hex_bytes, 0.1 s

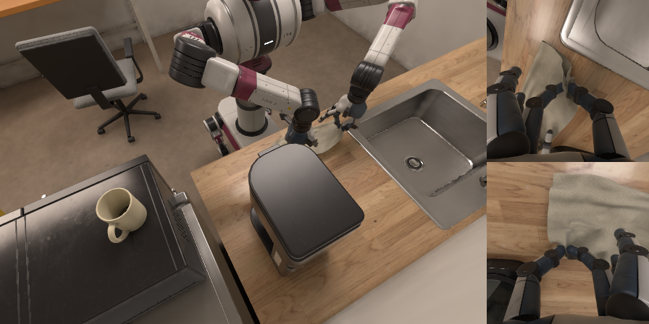R 146 746 480, 1 100 0, 79 -1 61, 0, tips 0 -12 144, 23 78 145, 0 5 146, -23 80 145. L 335 746 589, -1 100 1, 76 1 -65, 0, tips 0 8 146, 23 -78 145, 0 -9 149, -23 -80 144. Camera 1723, -4 86 51, 100 5 0

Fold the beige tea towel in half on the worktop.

800800800800800800FFF800800800800800800800800800800800800800800800800800800FEE80080080080080080080080080080080E80A
